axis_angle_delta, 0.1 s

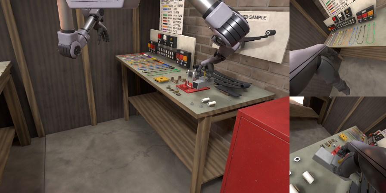R 347 -413 984, 0 -1 -100, 50 86 -1, 34, tips 15 33 124, 24 82 125, 5 82 126, -11 40 59, -27 38 54. L 439 298 1143, 0 0 -100, -100 0 0, 96, tips 15 12 123, 26 -105 124, 5 -106 125, -16 -106 122, -40 -102 103. Base. Camera -770 -445 1353, 86 31 -41, 34 -94 -1

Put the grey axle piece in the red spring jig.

right position: 2.3 1.3 6.6; rotation: 0.15 -0.12 -0.98 2.5; gripper: 1.9; thumb: 0.4 2.9 -1.4; index: -0.1 -1.8 -0.2; middle: 0.0 -1.5 -0.5; ring: 0.0 0.1 -0.2; little: 0.0 0.1 -0.2
left position: 0.1 -0.1 0.0; rotation: 0.89 -0.27 0.35 0.1
base: 0.0 0.0 0.0
